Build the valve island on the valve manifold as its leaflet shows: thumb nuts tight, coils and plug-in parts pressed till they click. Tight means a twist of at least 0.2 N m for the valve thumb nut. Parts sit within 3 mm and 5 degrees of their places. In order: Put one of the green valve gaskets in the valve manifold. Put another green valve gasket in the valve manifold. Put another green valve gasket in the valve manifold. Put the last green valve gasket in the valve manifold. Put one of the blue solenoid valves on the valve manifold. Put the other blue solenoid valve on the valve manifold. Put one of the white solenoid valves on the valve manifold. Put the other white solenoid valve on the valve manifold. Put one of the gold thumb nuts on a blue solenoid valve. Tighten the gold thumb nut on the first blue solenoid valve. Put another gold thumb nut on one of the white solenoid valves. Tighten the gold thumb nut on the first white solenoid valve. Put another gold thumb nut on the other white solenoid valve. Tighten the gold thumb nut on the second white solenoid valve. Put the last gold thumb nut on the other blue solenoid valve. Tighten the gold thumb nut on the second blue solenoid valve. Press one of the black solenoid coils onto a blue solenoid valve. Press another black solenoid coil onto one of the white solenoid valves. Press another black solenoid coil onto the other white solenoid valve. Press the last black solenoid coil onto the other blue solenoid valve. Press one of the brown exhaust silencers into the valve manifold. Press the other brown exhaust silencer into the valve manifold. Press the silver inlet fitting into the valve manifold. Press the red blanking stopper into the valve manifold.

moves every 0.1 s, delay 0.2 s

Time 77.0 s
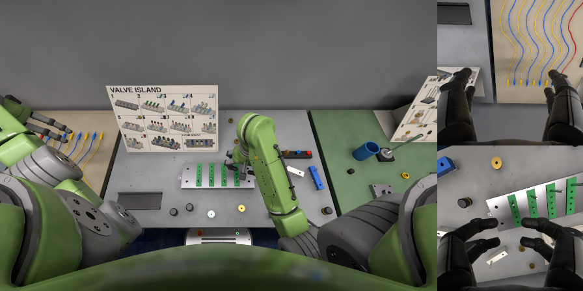C562 R522659309501600501403500526034t519475630i518525630m482524630r482475630e550622242 L355626325500600500400500501126t518574647i518426647m482426647r482574647e411589278 E500562

R501500499
hold
R501500499500501500500 B499500500
B492496500
R501499499500500500500 B479490500
B465484500
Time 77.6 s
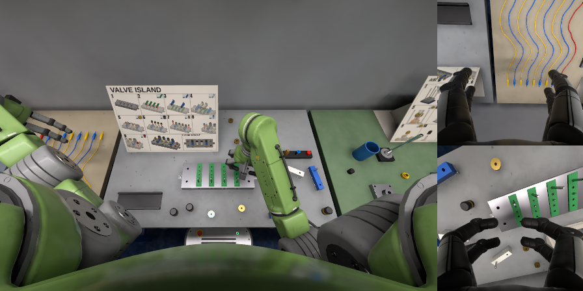C562 R523659309501600500405501530034t519475630i518525630m482525630r482475630e550622242 L355626325500600500400500501126t518574647i518426647m482426647r482574647e411589278 E500562

B455480500
B451477500
B453478500
B460482500
B472487500
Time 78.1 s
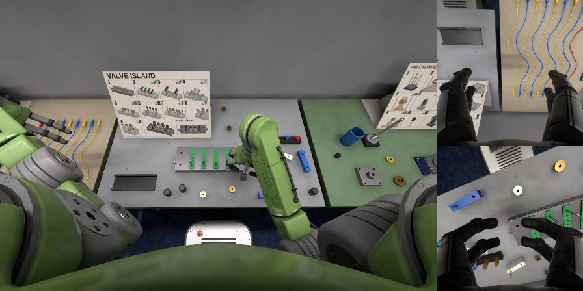C562 R523658309501600501405501530034t519475630i518525630m482525630r482475630e549622245 L356625325500600500400500501126t518574647i518426647m482426647r482574647e411589281 E500562

B487494500
hold
hold
hold
hold
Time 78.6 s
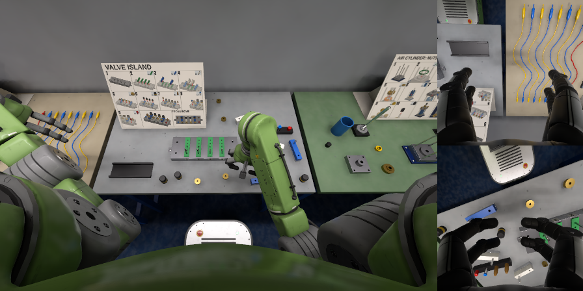C562 R523659310501600500405501530034t519475630i518525630m482525630r482475630e549622243 L355626326500600500400500501126t518574647i518426647m482426647r482574647e411589279 E500562

hold
hold
hold
hold
hold
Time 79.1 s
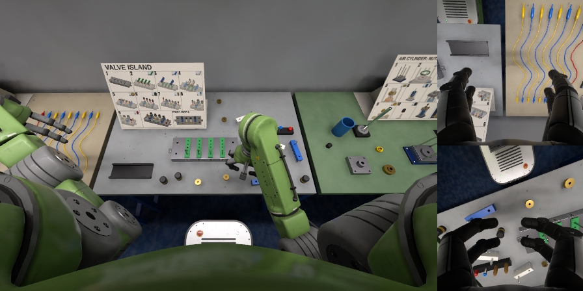C562 R523658309501600500405501530034t519475630i518525630m482525630r482475630e549622243 L355626325500600500400500501126t518574647i518426647m482426647r482574647e411589279 E500562

Rt500500501i500500501
Rt500497505i500504505m500504505r500496505
Rt500484513i500517513m500517513r500483513
Rt500466516i500535516m500534516r500466516
Rt500459510i500537511m500537511r500463511
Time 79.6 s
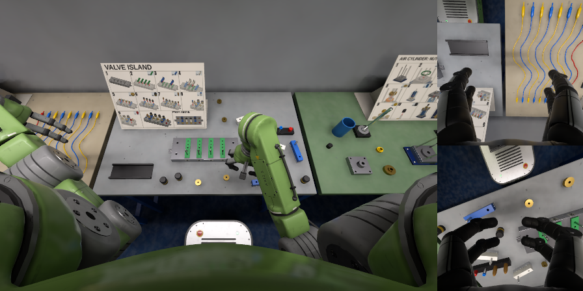C562 R523659309501600500405501530040t519472634i518528634m482528634r482472634e550622242 L356626325500600500400500501126t518574647i518426647m482426647r482574647e412589278 E500562

Rt500471503i500530503m500529503r500471503
Rt500485499i500516499m500516499r500484499
hold
hold
R505502497500505500500t500502500i500499500m500498500r500502500
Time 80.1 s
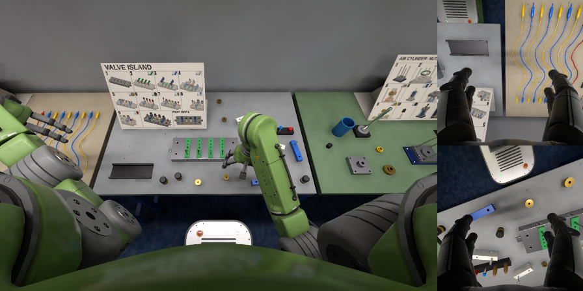C562 R523659309501600500405501530126t519427647i518573647m482573647r482427647e550622242 L355626325500600500400500501126t518574647i518426647m482426647r482574647e411589278 E500562

R508505496500511500500t500508500i500493500m500492500r500508500e502502494
R512508496500517500500t500512500i500488500m500488500r500512500e503501491
R516509496500523500500t500510500i500489500m500489500r500511500e503501489
R519507495500527500500t500508500i500489500m500489500r500511500e502502488
R520504494501529500500t500505500i500489500m500489500r500511500e501503489
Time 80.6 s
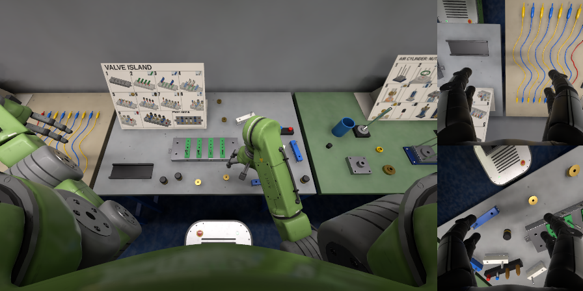C562 R527661308501600500412501548112t519436647i518564647m482563647r482437647e550623240 L355626325500600500400500501126t518574647i518426647m482426647r482574647e411589278 E500562

R520504493500529500500t500505500i500489500m500489500r500511500
R520504494500529499500t500506500i500489500m500489500r500511500
R519505494500529499500t500507500i500489500m500489500r500511500
R519507494500527500500t500508500i500489500m500488500r500511500
R517510495500524500500t500508499i500489500m500488500r500512500
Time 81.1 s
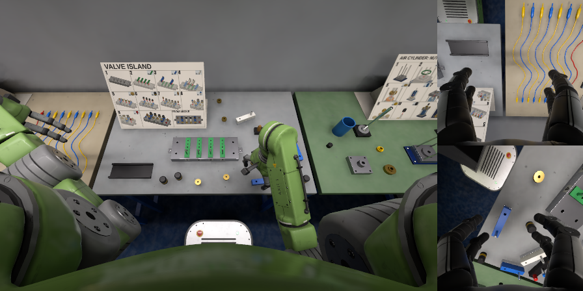C562 R537663305501600500451501587085t519446647i518547647m482547647r482453647e551624234 L355625325500600500400500501126t518574647i518426647m482426647r482574647e411588278 E500562

R514512495500521500500t500509500i500488500m500488500r500512500e498504493
R510511496500514500500t500509500i500488500m500488500r500512500
R506508498500507499500t500510500i500489500m500495500r500505500
R503505499500503499500t500512500i500494500m500494500r500506500
R502502499500501500500t500512500i500496500
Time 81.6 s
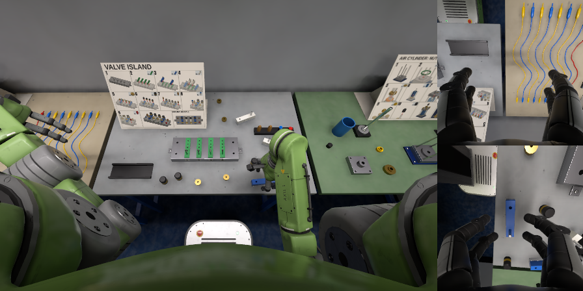C562 R544669303500600499486501599054t519460647i518530647m482529647r482471647e550628230 L355626325500600500400500501126t518574647i518426647m482426647r482574647e411589278 E500562

R502501499500501500500t500502499i500495499m500494499r500506499
Rt500505498i500490497m500490497r500510497
Rt500502499i500499499m500499499r500502499
Rt500506499i500497499m500496499r500504499
Rt500506499i500496499m500496499r500504499
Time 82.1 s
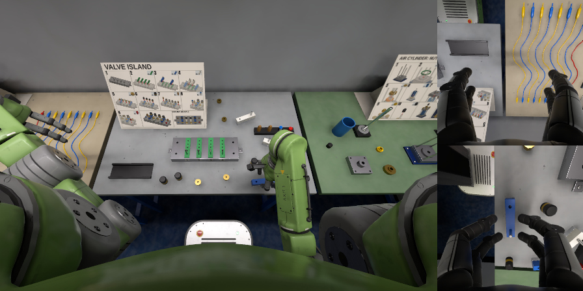C562 R545670303501600499489501599031t519472646i518520645m482520645r482480645e550629230 L355626325500600500400500501126t518574647i518426647m482426647r482574647e411589278 E500562

hold
Rt500499502i500506502m500506502r500494502
Rt500497502i500508502
R501501499
R500506499
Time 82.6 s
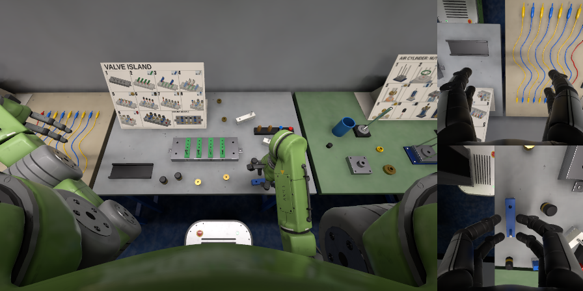C562 R545670303501600499489501599028t519477646i518520646m482520646r482480646e550629230 L355626325500600500400500501126t518574647i518426647m482426647r482574647e411589278 E500562

R500512500r500499500
R501519500501500501500
R501523500
R501521499
R501517499
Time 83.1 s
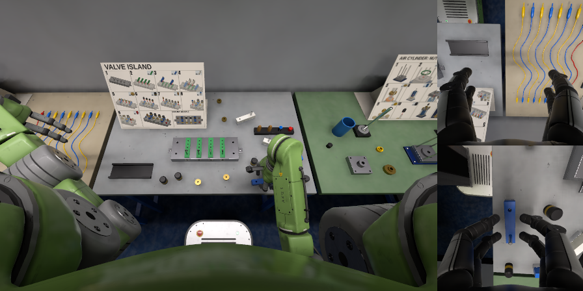C562 R545677304501600499489501599033t519475647i518525647m482524647r482475647e550632229 L355626325500600500400500501126t518574647i518426647m482426647r482574647e411589278 E500562

R501511499
R501506499
R501503499
R501501499
hold
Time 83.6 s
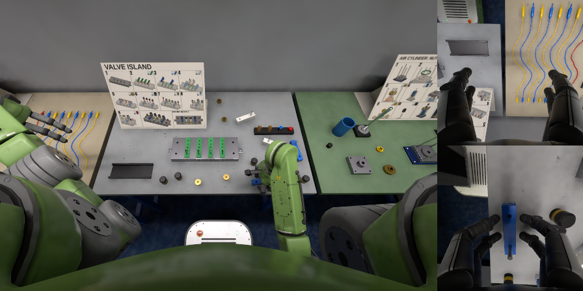C562 R544684304500600499489501599033t519475647i518525647m482524647r482475647e550635228 L355626325500600500400500501126t518574647i518426647m482426647r482574647e411589278 E500562

hold
Rt500503500i500497500m500497500r500503500
Rt500506500i500495500m500495500r500505500
Rm500495500r500505500
Rt500506500i500495500m500495500r500505500
Rt500506500i500495500m500495500r500505500
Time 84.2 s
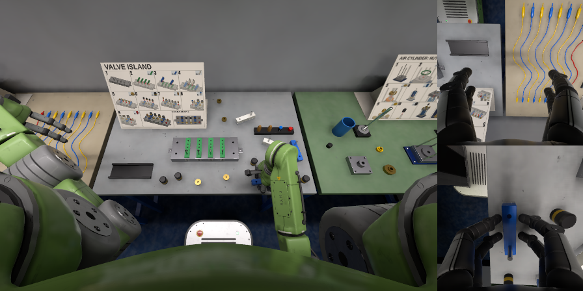C562 R545684304500600499489501599026t519480647i518521647m482521647r482479647e550635228 L355626325500600500400500501126t518574647i518426647m482426647r482574647e411589278 E500562

Rt500506500i500495500m500495500r500505500
Rt500502500i500499500m500499500r500501500
Rt500513494i500482492m500482492r500518492
R501499499t500524487i500466482m500466481r500533482
R501492500500500499500t500532480i500456471m500457471r500543471
R499484500t500531482i500457472r500542473
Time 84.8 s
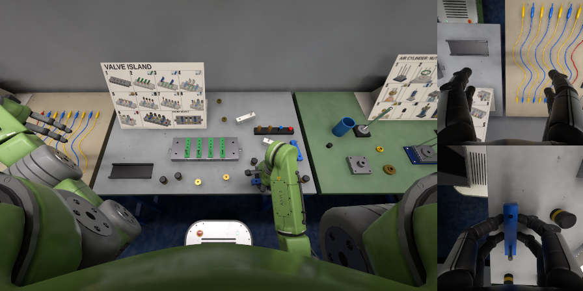C562 R545684304500600499489501599017t519485647i518518646m482517646r482484646e550635228 L355626325500600500400500501126t518574647i518426647m482426647r482574647e411589278 E500562

R492477502500496500500r500541474
R485471505500492500500t499529482r500540474
R476471511500487500500
R467474516499482500500
R458478520499477500500
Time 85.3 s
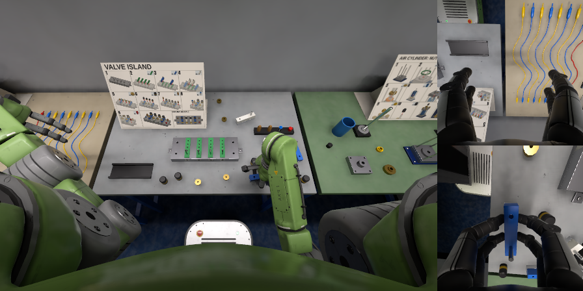C562 R540673306502600500480501598015t519486646i518517646m482516646r482485646e550632231 L355626325500600500400500501126t518574647i518426647m482426647r482574647e411589278 E500562

R451481523500473501500
R446484525500471501500
R442487525500470501500
R441491525500469501500
R442493526501469502500
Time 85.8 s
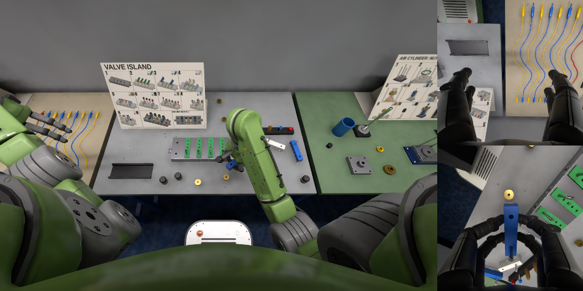C562 R513663318503600499437503578015t518486646i518517646m482516646r482485646e546625251 L355626325500600500400500501126t518574647i518426647m482426647r482574647e411589278 E500562

R443495526501469502500
R443496526501469502500
R446496524501471502500
R452497522501474502500
R462499518501479502500
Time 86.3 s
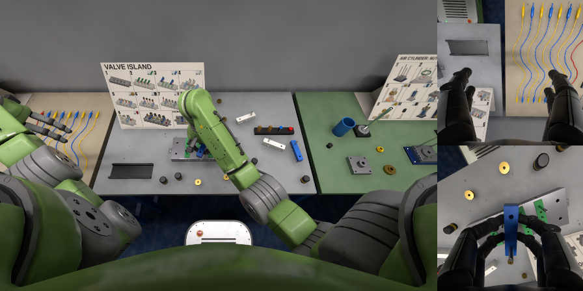C562 R482661332503600500405503530015t518486646i518517646m482516646r482485646e528619272 L356626325500600500400500501126t518574647i518426647m482426647r482574647e412589278 E500562

R472501513501484502500
R485502507501491501500
R495503503
R500503501501499502500
R501503500
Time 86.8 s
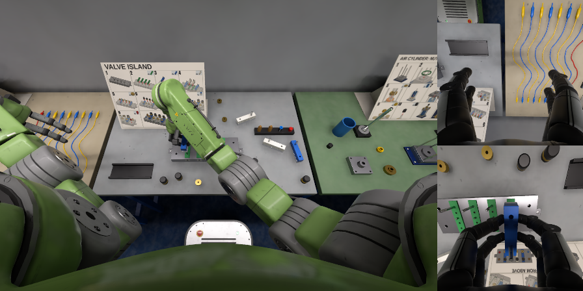C562 R465661340503600500400503501015t518486646i518517646m482516646r482485646e515613283 L356626325500600500400500501126t518574647i518426647m482426647r482574647e412589277 E500562

R501501500
R501500500
hold
hold
hold
